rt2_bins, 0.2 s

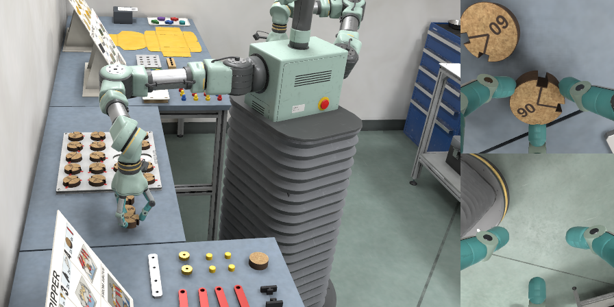R 431 -236 179, 0 0 -100, 27 -96 0, 59, tips 0 -38 147, 33 19 147, -33 19 146. L -128 643 44, -1 0 -100, -35 -94 1, 45, tips 0 30 146, 27 -15 146, -26 -15 146. Base. Camera -1297 1136 932, 73 -50 -47, -53 -84 8

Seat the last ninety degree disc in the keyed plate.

0 128 128 128 128 128 128 149 128 128 128 128 128 128 128 128 128 154 118 134 128 127 126 201 128 128 128 128 128 128 128 128 128 128 128 128
